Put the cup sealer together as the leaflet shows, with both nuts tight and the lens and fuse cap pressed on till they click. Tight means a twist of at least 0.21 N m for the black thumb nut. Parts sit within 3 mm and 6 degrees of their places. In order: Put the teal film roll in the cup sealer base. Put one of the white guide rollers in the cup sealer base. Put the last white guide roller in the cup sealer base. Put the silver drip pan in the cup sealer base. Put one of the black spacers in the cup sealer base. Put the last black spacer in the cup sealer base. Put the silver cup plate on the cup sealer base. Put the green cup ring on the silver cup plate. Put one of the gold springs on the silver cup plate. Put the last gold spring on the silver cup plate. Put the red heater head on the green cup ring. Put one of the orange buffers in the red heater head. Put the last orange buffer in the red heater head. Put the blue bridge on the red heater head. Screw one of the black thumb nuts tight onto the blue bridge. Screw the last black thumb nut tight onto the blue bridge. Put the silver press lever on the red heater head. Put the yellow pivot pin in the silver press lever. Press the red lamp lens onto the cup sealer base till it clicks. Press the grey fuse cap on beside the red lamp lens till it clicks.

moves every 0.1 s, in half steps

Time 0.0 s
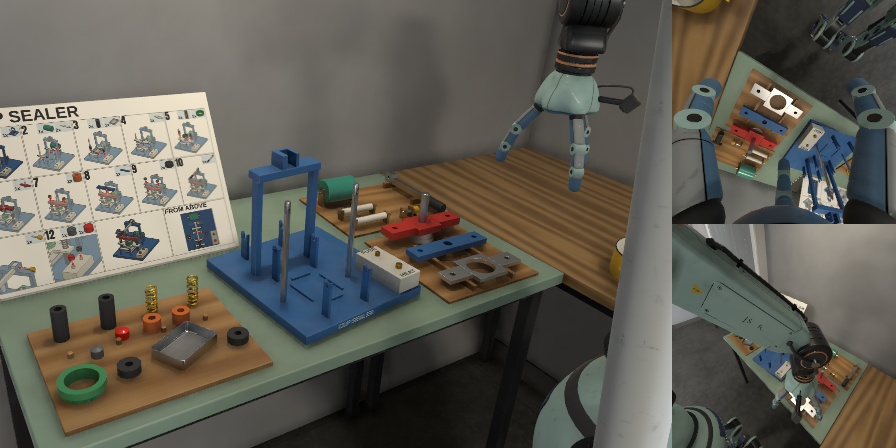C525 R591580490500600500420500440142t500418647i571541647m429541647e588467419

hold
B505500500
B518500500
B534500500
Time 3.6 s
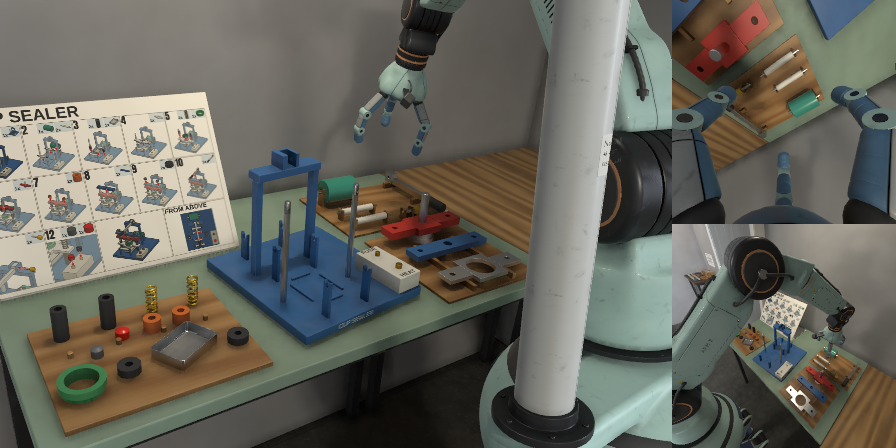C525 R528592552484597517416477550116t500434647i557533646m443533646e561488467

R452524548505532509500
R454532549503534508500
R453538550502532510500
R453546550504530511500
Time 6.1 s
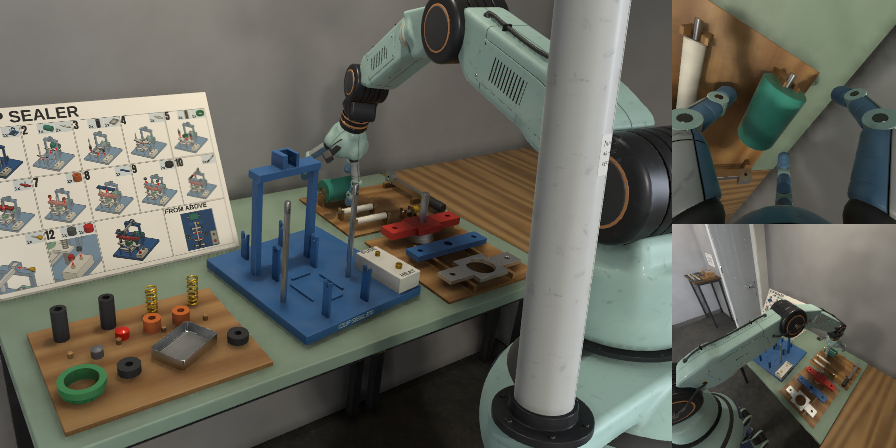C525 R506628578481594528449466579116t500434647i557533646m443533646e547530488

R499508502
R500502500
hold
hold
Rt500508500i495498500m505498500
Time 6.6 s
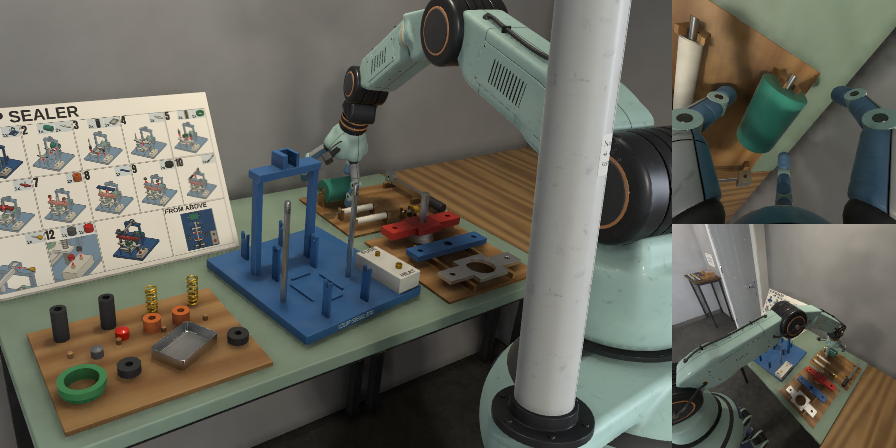C525 R506629578481594528449466579115t500434647i557533646m443533646e547531488

hold
Rt500506500i495497500m505497500
Rt500501500i495497500m505497500
Ri495497500m505497500
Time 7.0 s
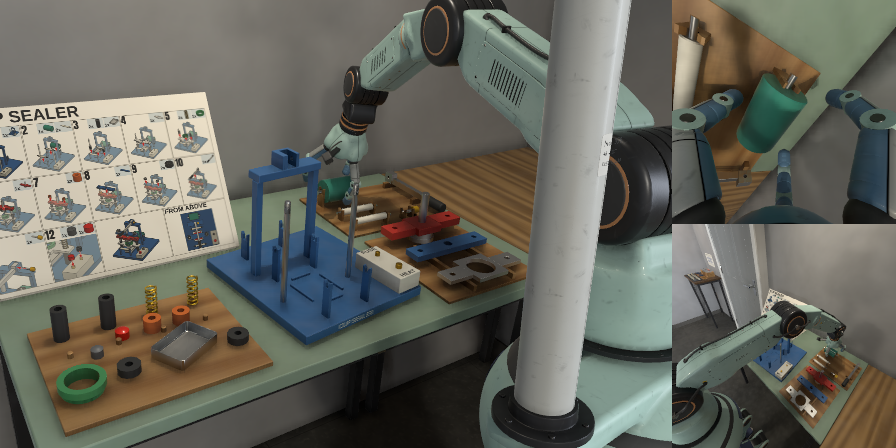C525 R506629578481594528449466579102t500441647i551529646m449529646e547531488

Rt500501500i495497500m505497500
Rt500502500i495497500m505497500
Rt500504500i495497500m505497500
Rt500504500i495497500m505497500
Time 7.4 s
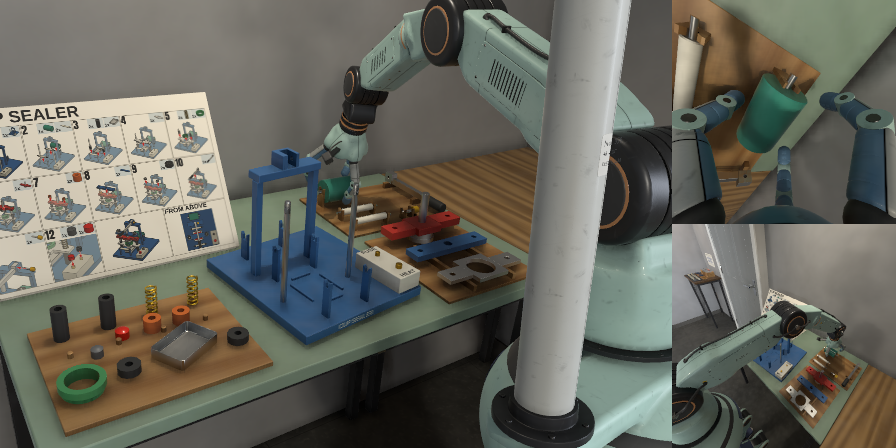C525 R506629578481594528449466579091t500444647i545526646m455526646e547531488

Rt500504500i495497500m505497500
Rt500503500i496497500m504497500
Rt500503500i496497500m504497500
Rt500504500i496497500m504497500
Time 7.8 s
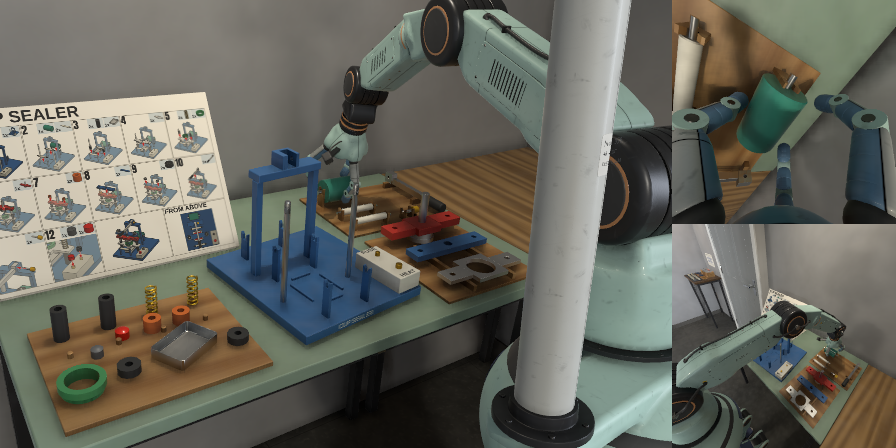C525 R506629578481594528449466579081t500448647i540523646m460523646e547531488

Rt500505500i496498500m504498500
Rt500505500i496498500m504498500
Rt500499500i496498500m504498500
Rt500498500i496498500m504498500
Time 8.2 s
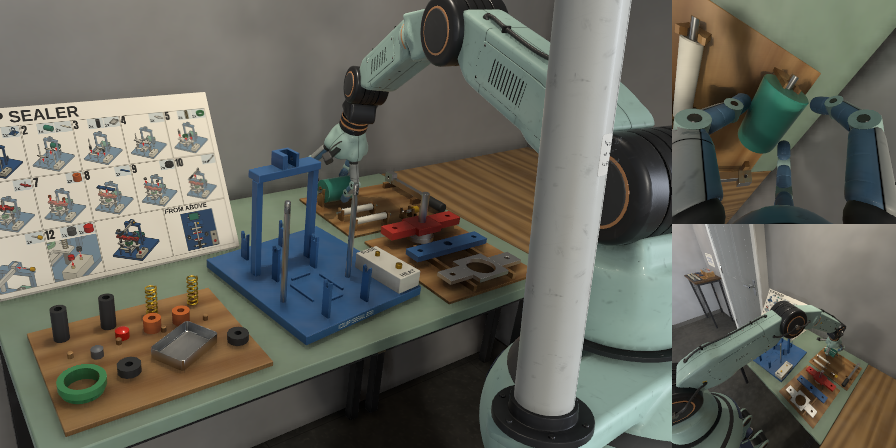C525 R506629578481594528449466579073t500450647i536521646m464521646e547531488

Ri496498500m504498500
Ri496498500m504498500
Ri496498500m504498500
Ri496498500m504498500
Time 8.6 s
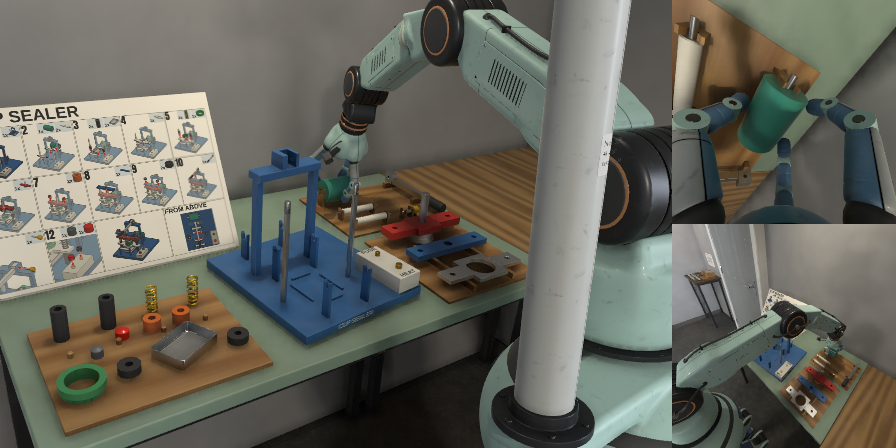C525 R506629578481594528449466579067t500449647i531518646m468518646e547531488

Ri496498500m504498500
Ri496498500m504498500
Ri496498500m504498500
Ri496498500m504498500
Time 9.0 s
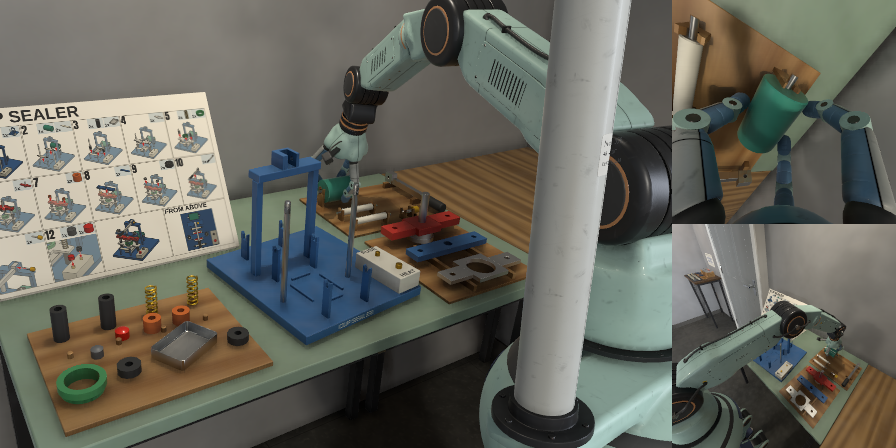C525 R506629578481594528449466579060t500449647i527516646m473516646e547531488

Ri496497500m504498500
Ri496497500m504497500
Ri496497500m504497500
Ri496497500m504497500
Ri495497500m499500500
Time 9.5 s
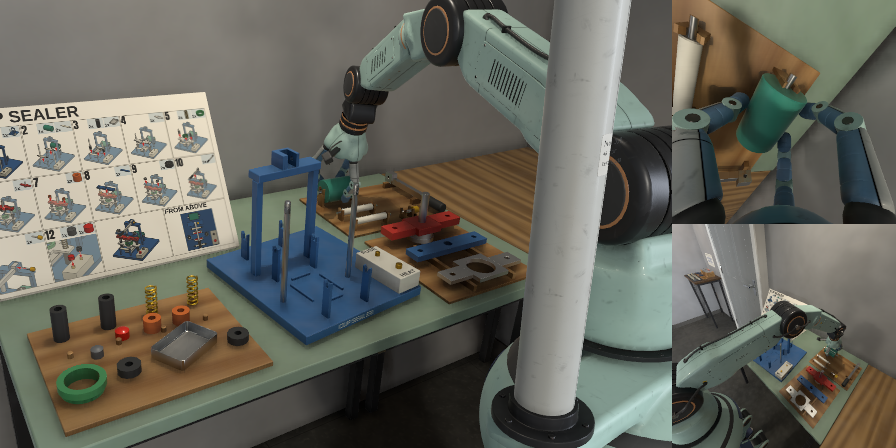C525 R506629578481594528449466579054t500448647i523514647m477514647e547531488

Ri495497500
Ri494496500
Ri494495499
Ri493495499
R500490500i493494499
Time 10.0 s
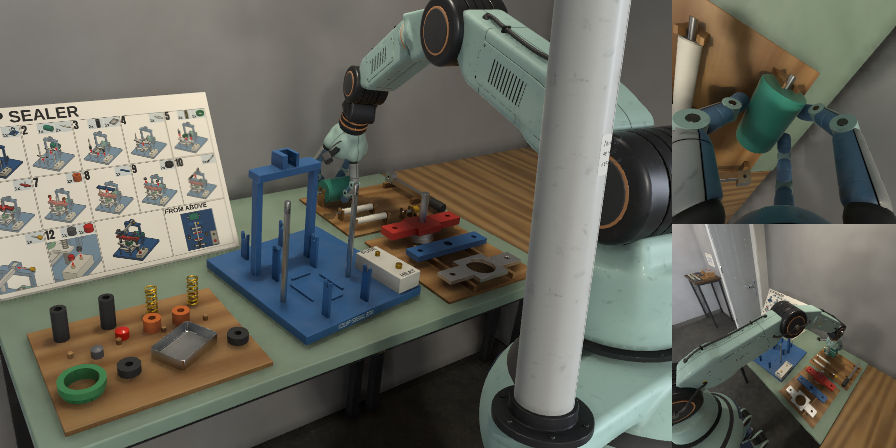C525 R506629578481594528449466579053t500448647i520513648m475514647e547531488

R503478499i493494499
R501464498i493494498
R501454498i493494498
R498448495t500499500i494496499
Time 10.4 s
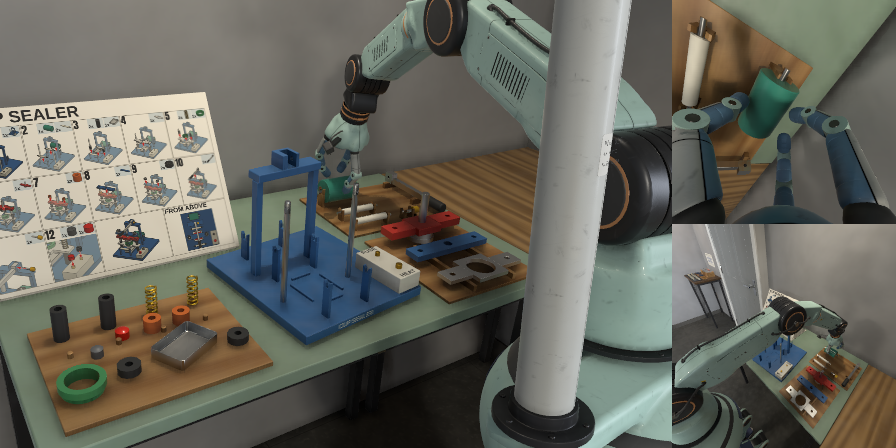C525 R506622578481594529449466579047t500448647i512507647m475514647e547526487

R496446489496500498500t500499500i495497500
R492454476494498495500i496497500
R485468462488496492500i495497500
R480480450485494490500t500504499i495497497m505497498
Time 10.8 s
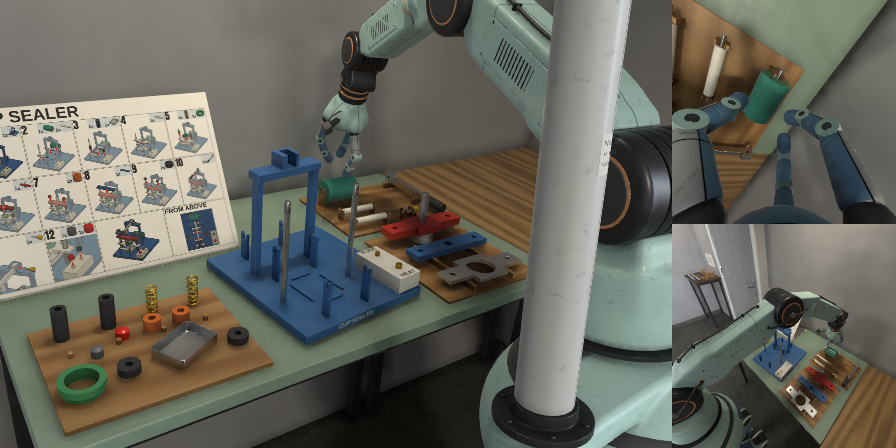C525 R504612573484596524447471579043t500447647i507504647m475514647e546519484

R480488446486494488500t500514499i486492491m516491494
R479492443486494488500t500505500i498499500m504498500
R477492442486492488500t500505501m501499502
R480490446486494488500t500504501m499501503
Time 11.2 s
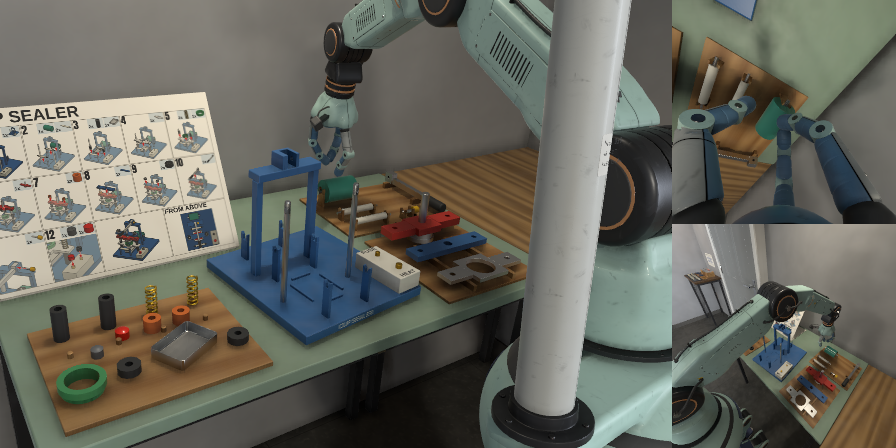C525 R501610562490598515441482579026t500456646i500499643m484509644e543515480

R482490446483494489500t500505500m502499501
R480492446483494489500t500505500m504498500
R477494446487494491500t500506500m504497500
R477496446489496490500m504497500
